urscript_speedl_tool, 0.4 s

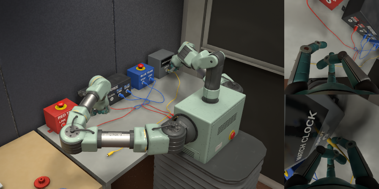R 202 973 1895, -40 84 37, 62 54 -57, 19, tips 0 28 100, 11 2 146, -13 3 148. L -210 862 1239, -15 87 48, -24 -50 83, 34, tips 0 -29 102, 20 -12 147, -20 -11 146. Base. Camera 1027, 0 53 85, 100 -1 0

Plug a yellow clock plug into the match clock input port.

speedl(in_tool([0.001, -0.020, 0.009, 0.00, 0.00, 0.00]), a=5) # right
rq_move(248) # right
set_thumb([0.000, 0.000, 0.000]) # right
set_index([0.000, 0.000, 0.000]) # right
set_middle([0.000, 0.000, 0.000]) # right
speedl(in_tool([0.000, -0.001, -0.001, 0.00, 0.00, 0.00]), a=5) # left
rq_move(194) # left
set_thumb([0.000, 0.000, 0.000]) # left
set_index([0.000, 0.000, 0.000]) # left
set_middle([0.000, 0.000, 0.000]) # left
set_base([0.000, 0.000, 0.000])
